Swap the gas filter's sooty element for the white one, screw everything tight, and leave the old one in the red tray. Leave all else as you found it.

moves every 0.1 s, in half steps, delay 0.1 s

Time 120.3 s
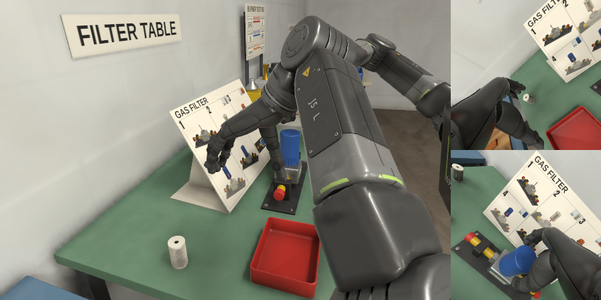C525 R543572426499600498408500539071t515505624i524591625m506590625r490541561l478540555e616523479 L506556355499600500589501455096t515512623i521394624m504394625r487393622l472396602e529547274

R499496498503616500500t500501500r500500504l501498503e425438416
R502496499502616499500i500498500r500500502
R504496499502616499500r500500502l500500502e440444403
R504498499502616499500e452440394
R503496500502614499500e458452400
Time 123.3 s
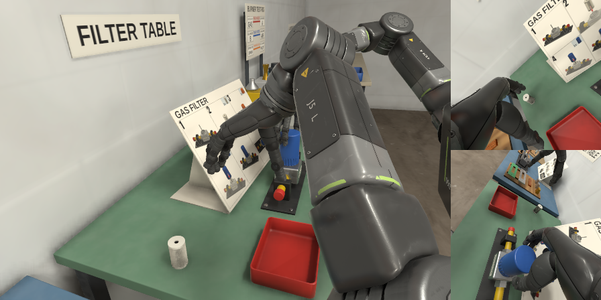C525 R543572429501600498438499422067t515506624i524587625m506588625r490540566l479539559e625513475 L506556355499600500589501455096t515512623i521394624m504394625r487393622l472396602e529547274

Rt500505500i500495500m500495500e494514509
R500500500500498500500t500505500i500495500m500495500
R502498499500496500500t500504500i500495500m500495500e493514507
R503498498500496500500t500504500i500495500m500495500e494516509
R503496498500494500500t500499500i500495500m500495500e493518510
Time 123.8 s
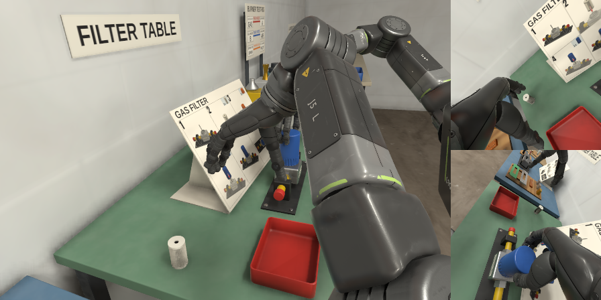C525 R543571429501600499440499420052t515512624i524579625m506579625r490540566l479539559e624515477 L506556355499600500589501455096t515512623i521394624m504394625r487393622l472396602e529547274

R502496499500490500500i500499500m500498500e490518510
R503496500500478500500t501516498i499493499m500494498r500500499l500501499
R504498502500462500500t502533493i499486498m500487496r500500497l501501498
R503498500500432500500t503544486i498479495m500481493l501500497
R502498499500404500500t503542487m500480493r500500497l501500497
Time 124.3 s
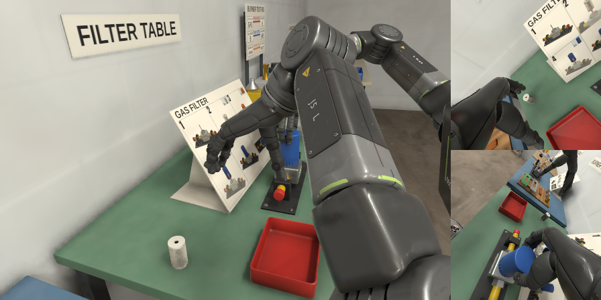C525 R543571429501600499458500409048t516515624i524577625m506578625r490540564l479540558e621520479 L506556355499600500589501455096t515512623i521394624m504394625r487393622l472396602e529547274

R502498499500390500500t503542486i498476494m499478493r500500497
R502498499500386500500r500500497l500500498
R502498499500384500500r500500497l500500498e408512443
R502498499500386500500
R502498499502386499500m500478493r500500497l500501498
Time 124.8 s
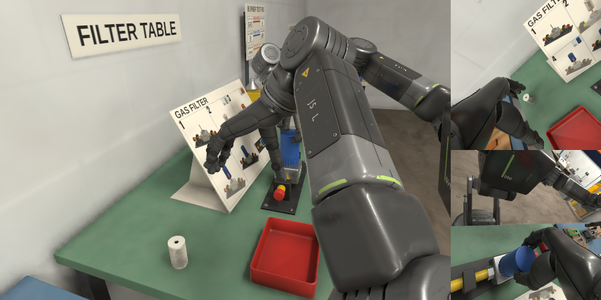C525 R541571430501600500550499414047t516516624i525577625m505577625r491540560l479539554e600528472 L506556355499600500589501455096t515512623i521394624m504394625r487393622l472396602e529547274

R500498497502388499500e436486425
R500498497502398499500e460442410
R502498499503408500500t502542486r499501499l500501499e481416401
R502498499503410500500e495420403
R503498500501400502500e499440422
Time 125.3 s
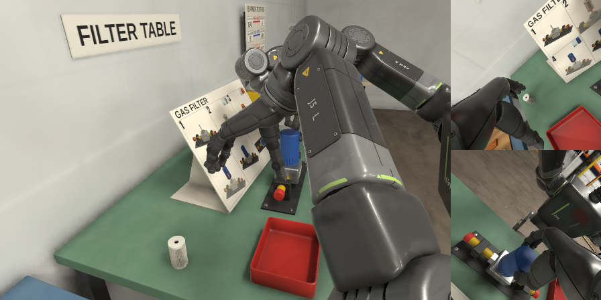C525 R539571429501600500599499486047t516516624i525577625m506577625r490540557l479541552e587520453 L506556355499600500589501455096t515512623i521394624m504394625r487393622l472396602e529547274

R503498500500390500500r500501499l500501499
R503498500501386502500
R503498500503386500500e520476498
R503496500501386502500r500502499
R503496500501384502500
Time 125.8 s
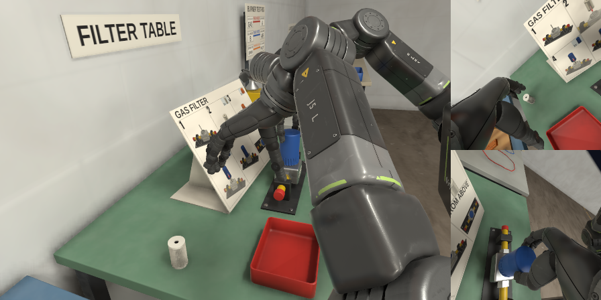C525 R539571426500600500562499579047t516516624i525577625m506577625r490542556l478542551e591508444 L506556355499600500589501455096t515512623i521394624m504394625r487393622l472396602e529547274

R503496500501384502500e547480538
R503496500501384502500
R503496500500384503500
R504496502500384503500e565508574
R504496502500386503500
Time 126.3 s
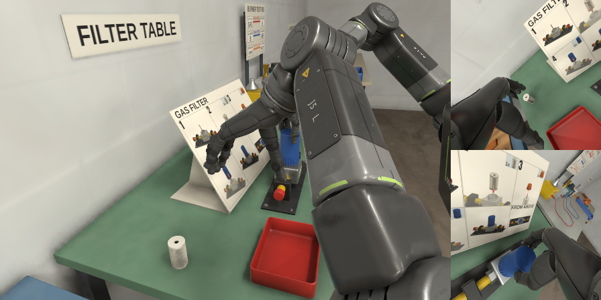C525 R540571425500600500477500597047t515516624i525577625m506577625r490543556l478542551e601506454 L506556355499600500589501455096t515512623i521394624m504394625r487393622l472396602e530547274

R503494500500384503500
R503494500498384501500
R503494500498386501500
R503492500500390503500
R503492500500392503500
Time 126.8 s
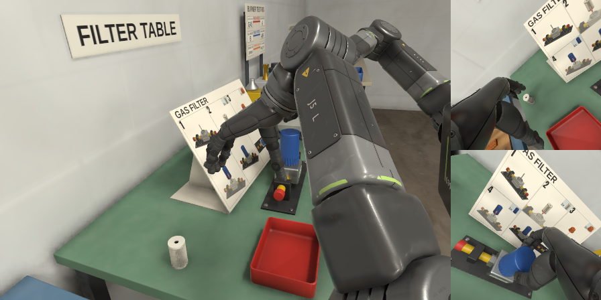C525 R543570426500600500403500525046t514516624i525576625m506577625r490543556l478542551e620520479 L506556355499600500589501455096t515512623i521394624m504394625r487393622l472396602e529547274

R503492500498392501500
R502492499497400502500
R502492499497436502500e501550522
hold
hold
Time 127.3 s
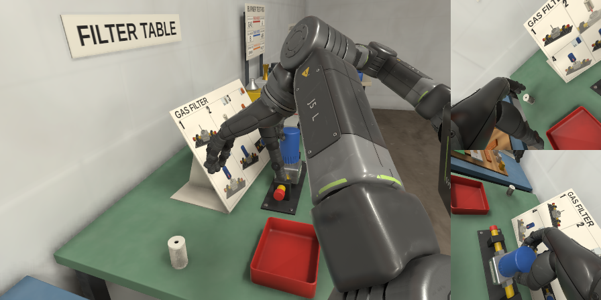C525 R543569428500600499408500460046t514516624i525576625m506577625r490543556l478542551e623533486 L506556355499600500589501455096t515512623i521394624m504394625r487393622l472396602e529547274

hold
hold
R502472499500498500500
R500444500
R502412499
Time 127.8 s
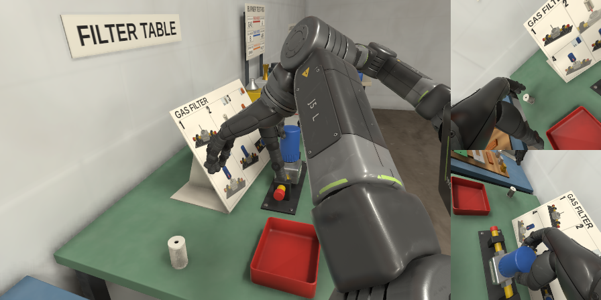C525 R543566428500600499409500459046t514516624i525576625m506577625r490543556l478542551e623534486 L506556355499600500589501455096t515512623i521394624m504394625r487393622l472396602e530547274

R503402498t505542486i496477494
R503412498e497464482
R502438499
R503466500
hold
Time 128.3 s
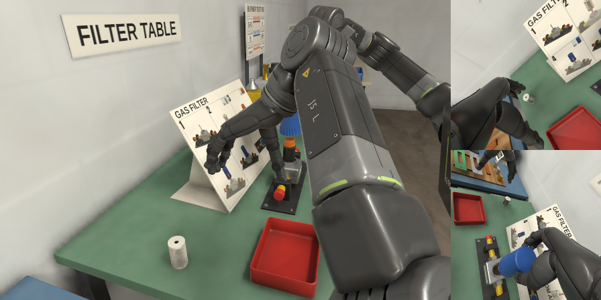C525 R543547428500600499409500459046t514516624i524576625m506577625r490543556l478542551e622526483 L506556355499600500589501455096t515512623i521394624m504394625r487393622l472396602e529548274

hold
hold
R512500521501510502500
R524500544501522502500
R536500570500532500500
R541502584500538500500
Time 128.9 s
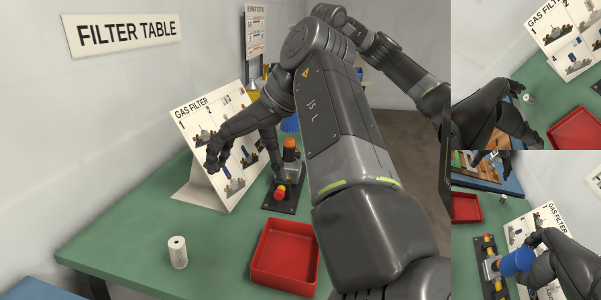C525 R545547432500600499406499466046t514516624i524576625m506577625r490543556l478542551e625526484 L506556355499600500589501455096t515512623i521394624m504394625r487393622l472396602e529547274

R544504589500540500500e567520521
R544506589500540500500e566520517
R544512586500540500500e562524515
R543520585502540499500
R537528576502540499500t506542486
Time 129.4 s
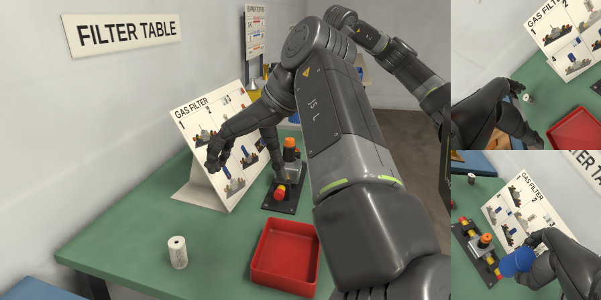C525 R555549453499600499400499500046t514516624i524576625m506577625r490543556l478542551e642532489 L506556355499600500589501455096t515512623i521394624m504394625r487393622l472396602e529548274

R532540566502542499500
R527558555500542500500
R524574547500540500500
R521590536500538500500
R519602526502538499500
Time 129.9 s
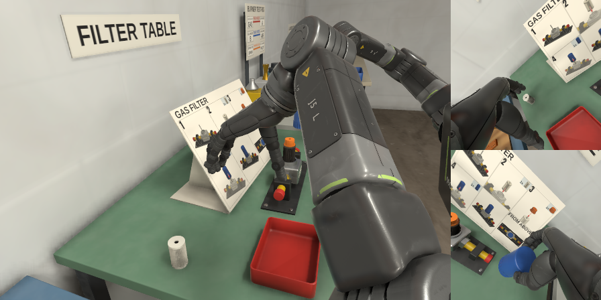C525 R563565470499600499408499538046t516515624i524577625m506577625r490543556l478542551e654544492 L506556355499600500589501455096t515512623i521394624m504394625r487393622l472396602e529547274

R514602520502534499500e515530504
R512596516502530499500e512524503
R507572510500520500500e507518503
R506548501500510500500e503508500
R503522498t503542486e500504500
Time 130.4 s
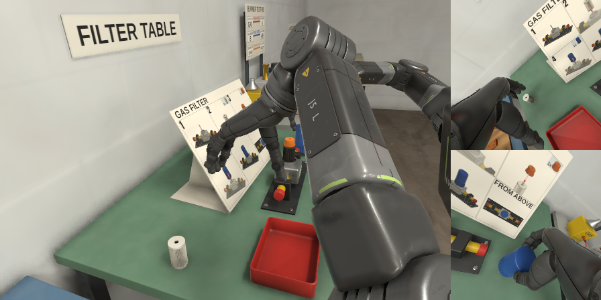C525 R565587475499600499419500559046t516515624i524577625m506577625r490543556l478542551e656549493 L506556355499600500589501455096t515512623i521394624m504394625r487393622l472396602e529548274

hold
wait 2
R502500499t501533491i498482496m500483495
R500500497500498500500t500512499i499494500m500494499
Rt500499500i500501500m500501500
R500496497500498500500t500499500i500501500m500501500
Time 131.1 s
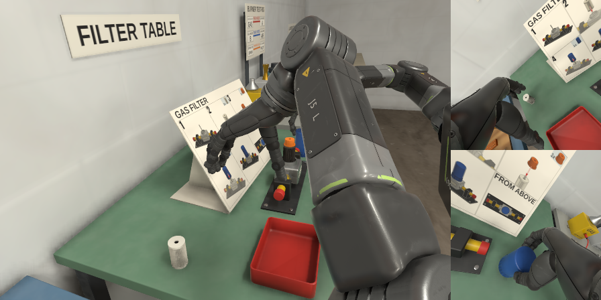C525 R565590474499600500420499560047t515515624i524577625m505577625r490543556l478542551e657550493 L506556355499600500589501455096t515512623i521394624m504394625r487393622l472396602e529548274

R500474497t501499500i500502500m500502500
R497448495500500500500t500499500i500502500m500502500
R490428483500512500500t500495500i500505500m500505500r500499501l500499501
R486426466500524500500t500491500i500511500m501510500r500499502l500500503
R479444454500534500500t500490500i500511500m501511500r500498506l500499504
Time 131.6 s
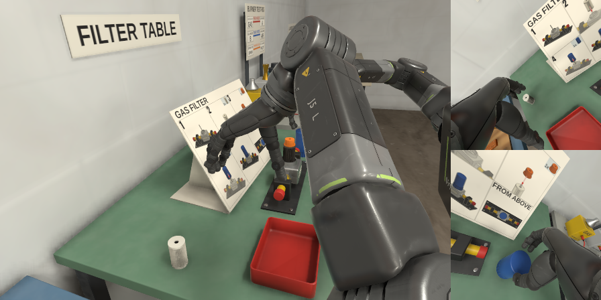C525 R564582473499600499421500562055t516511625i524580626m505581625r490543556l478542551e654547493 L506556356499600500589501455096t515512623i521394624m504394625r487393622l472396602e529548274

R476460449502538499500t500494500i500507500m501507500r500499504l501497504
R476470449502542499500t499498500i500502500m500502500l501498505e418436478
R478470449500542500500r500498503l500500503e422436470
R482470447500540500500t500501500r500498503l500500503
R479470444500540500500t500501500r500499503e424438456
